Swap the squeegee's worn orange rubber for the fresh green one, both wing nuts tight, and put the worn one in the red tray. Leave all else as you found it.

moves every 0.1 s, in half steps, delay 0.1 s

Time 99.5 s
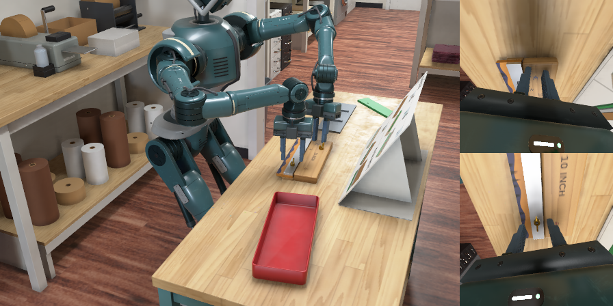C527 R541679582502600501595499468043e472625558 L569684618493598480579494439023e578601701

hold
hold
R502502499502500499485
R504504498502500499460
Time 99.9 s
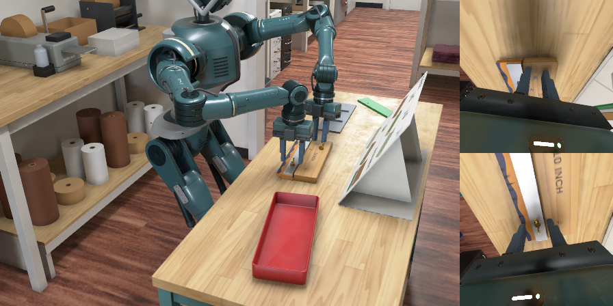C527 R541680582502600501593499462042e472625558 L569684618493598480579494439023e578601701

R504502498500500500463
hold
hold
hold
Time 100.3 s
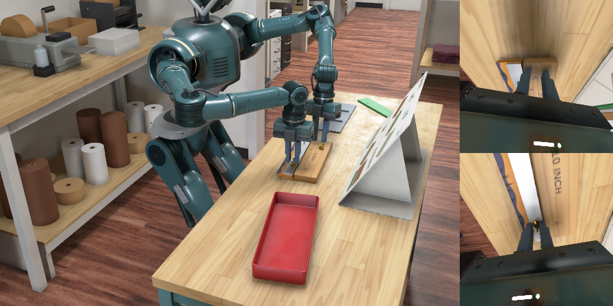C527 R541680582502600502593499462003e472626558 L569684618493598480579494439023e578601701

hold
R502500499500494500500
R502500499500460500500
R502500499500422500500
